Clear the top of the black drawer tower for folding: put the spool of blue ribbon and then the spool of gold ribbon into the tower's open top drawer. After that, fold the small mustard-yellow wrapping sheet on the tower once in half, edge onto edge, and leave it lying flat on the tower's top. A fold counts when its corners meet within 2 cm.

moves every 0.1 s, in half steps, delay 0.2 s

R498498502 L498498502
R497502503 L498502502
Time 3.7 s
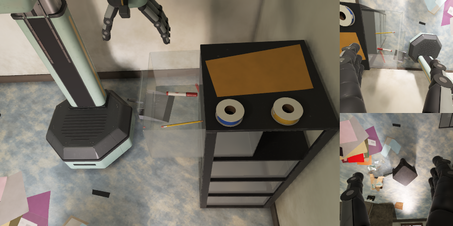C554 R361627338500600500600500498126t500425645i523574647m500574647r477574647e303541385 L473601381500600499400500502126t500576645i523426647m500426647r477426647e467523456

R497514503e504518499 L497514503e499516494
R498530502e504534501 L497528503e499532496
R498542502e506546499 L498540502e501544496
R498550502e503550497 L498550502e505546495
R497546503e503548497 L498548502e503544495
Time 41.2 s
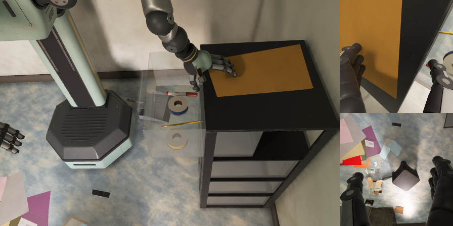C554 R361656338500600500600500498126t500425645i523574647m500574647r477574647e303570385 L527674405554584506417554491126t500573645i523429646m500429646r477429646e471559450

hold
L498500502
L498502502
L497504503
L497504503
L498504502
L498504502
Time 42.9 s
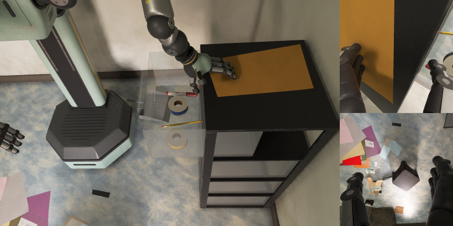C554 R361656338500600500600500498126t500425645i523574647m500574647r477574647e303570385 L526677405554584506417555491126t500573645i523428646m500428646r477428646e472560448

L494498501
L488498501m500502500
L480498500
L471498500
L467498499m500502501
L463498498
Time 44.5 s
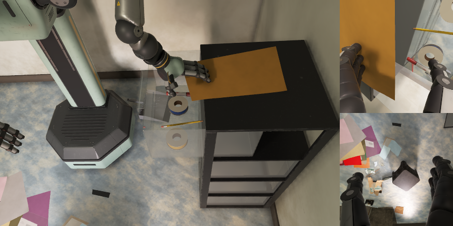C554 R361656338500600500600500498126t500425645i523574647m500574647r477574647e303570385 L504677403554584506417555491126t500573645i523429646m500429647r477429646e470558444

L492500502
hold
hold
hold
hold
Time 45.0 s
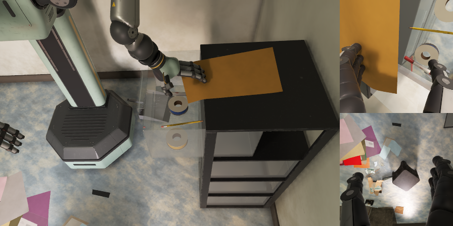C554 R361656338500600500600500498126t500425645i523574647m500574647r477574647e303570385 L501677402554584506417555491126t500573645i523429646m500429647r477429646e469558443

Lm500503500
hold
L498498502500500500500t500498500i500502500r500502500
L504496501500500492500t500494500i500506500m500505500r500505500
L511496502502500481500t500491500i500509500m500508500r500509500
L515494503503500477500t500490500i500510500m500509500r500510500
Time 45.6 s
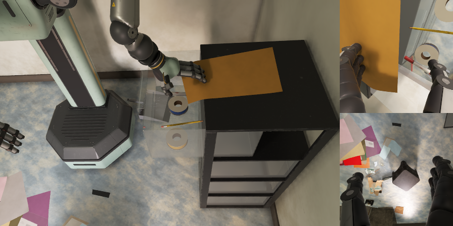C554 R361656338500600500600500498126t500425645i523574647m500574647r477574647e303570385 L501677403555583506417555491124t500572645i523430646m500430646r477430646e469558443

L517494502503500475500t500490500i500510500m500510500r500511500
L515494505501500475500t500492500i500511500m500510500r500511500
L515496505501500475500t500494500i500511500m500511500r500511500
L515496505503502475500t500494500i500505500m500506500r500505500
L515496503503500475500t500494500i500505500m500506500r500505500
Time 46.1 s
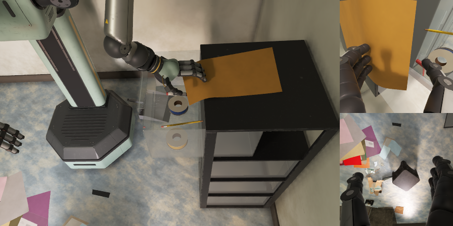C554 R361656338500600500600500498126t500425645i523574647m500574647r477574647e303570385 L506676403572569508431572492097t500559645i523445646m500445646r477446647e467561431

L513494503502500473500t500493500i500504500m500504500r500504500
L513492505502500471500t500502500i500503500m500502500r500502500
L515488505501500469500t500497500i500505500m500505500r500505500
L515484503501500469500t500500499i500501500m500501500r500501500
L511482502502502473500t500495499m500501500
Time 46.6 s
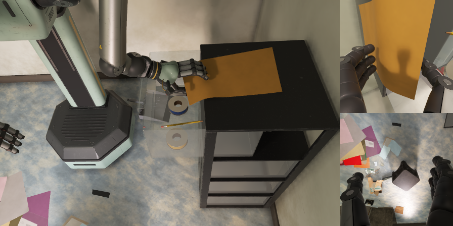C554 R361656338500600500600500498126t500425645i523574647m500574647r477574647e303570385 L511674404587549510452587495085t500554645i523452646m500452646r477452647e462568412

L509478502502502479500t500497500i500501500m500501500r500501500e468526454
L507474505501500487500t500497500i500499500m500499500r500499500e476504476
L505472505t500498500
L503466503
L500460502
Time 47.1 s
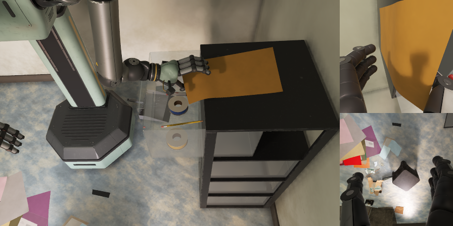C554 R361656338500600500600500498126t500425645i523574647m500574647r477574647e303570385 L514668404594531510469595497079t500550645i523454646m500453646r477454647e455576399

L498454502
L500450500
L502448502
L504450501
L509452502
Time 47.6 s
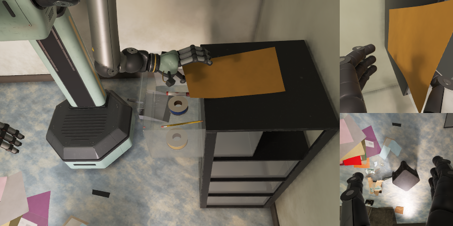C554 R361656338500600500600500498126t500425645i523574647m500574647r477574647e303570385 L515657404594532510469595497079t500549645i523453646m500453646r477453647e454565406

L513452503
L517456504
L519462504
L521470504
L521476504
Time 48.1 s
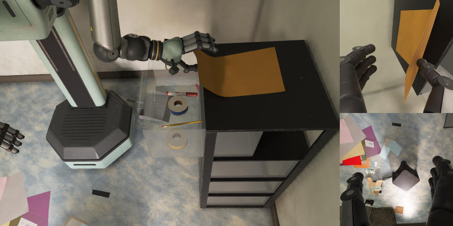C554 R361656338500600500600500498126t500425645i523574647m500574647r477574647e303570385 L519645404594532511469595497079t500549645i523453646m500453646r477453647e454555417

L523480503
L525484503
L524490505
L524492505
L524496505
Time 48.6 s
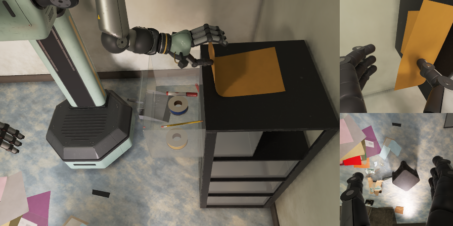C554 R361656338500600500600500498126t500425645i523574647m500574647r477574647e303570385 L526640405594532511469595497079t500549645i523453646m500453646r477453647e456551425

L526498505
L526502505
L526504505
L515502503
L503498503
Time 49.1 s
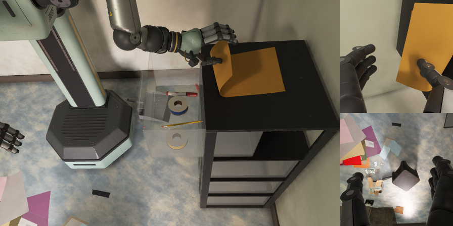C554 R361656338500600500600500498126t500425645i523574647m500574647r477574647e303570385 L533640406594532511469595497079t500549645i523453646m500453646r477453647e459552429

hold
hold
hold
hold
hold
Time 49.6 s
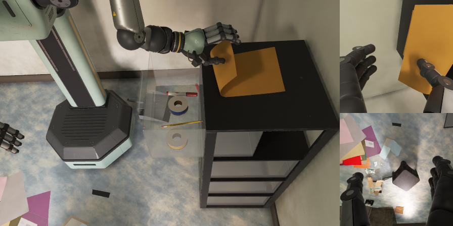C554 R361656338500600500600500498126t500425645i523574647m500574647r477574647e303570385 L535640406594532511469595497079t500549645i523453646m500453646r477453647e460552430

hold
L507504503t500497500i500503500m500504500r500503500
L515512503t500493500i500507500m500507500r500507500
L519514504t500490500i500510500m500510500r500510500
L522512506500500502500t500489500i500512500m500511500r500512500
L522508506499500504500t500490500i500505500m500505500r500505500
L522508506t500496500i500505500m500505500r500505500
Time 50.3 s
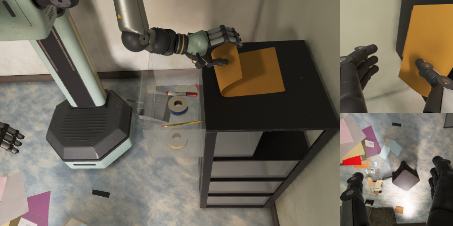C554 R361656338500600500600500498126t500425645i523574647m500574647r477574647e303570385 L538643406594532511469595497068t500544645i523458646m500458646r477458647e461554429

L524506505498502502500t500500501i500501500m500501500r500501500e521514520
L525508503499502504500t500497500i500503500m500503500r500503500e528516533
L528508504499500506500t500499500i500501500m500501500r500501500e525516531
L528506506499500506500t500498500r500501500
L528504504499500506500t500494499i500503500m500503500r500503500
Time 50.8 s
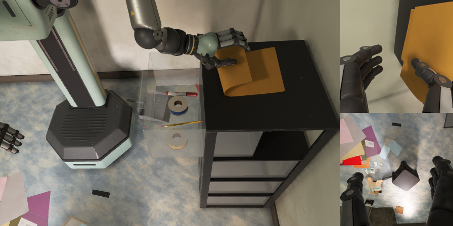C554 R361656338500600500600500498126t500425645i523574647m500574647r477574647e303570385 L545646407593535510465594496055t500537645i523466647m500465646r477466647e466557435

L528502504499500506500t500499500i500501500m500501500r500501500
L526500505
L526498505498500502500t500501500
L524498505500500502500e502502500
L524498505500500502500e498500492
